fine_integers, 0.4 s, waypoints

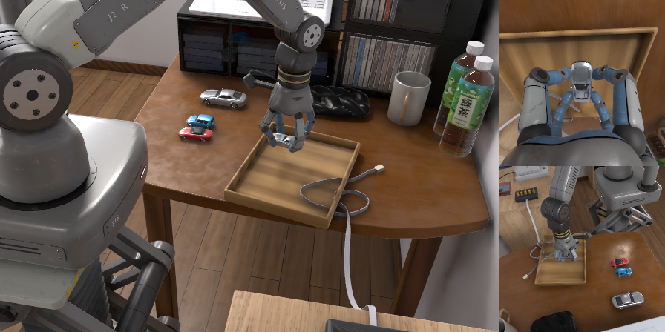R 340 336 783, -1 -1 -100, 86 51 -1, 42, tips 0 -28 122, 26 0 122, 0 27 122, -28 0 122. Camera 389 -525 1366, -11 79 -61, 99 17 4
34022,33560,78263,-15527,-27234,193,4196,0,-2794,12203,2646,0,12168,0,2742,12215,-2787,0,12208

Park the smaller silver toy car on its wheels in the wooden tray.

35742,34351,74538,-15553,-27268,62,2723,0,-2197,11997,1846,0,11967,-100,1742,11915,-1679,0,11820
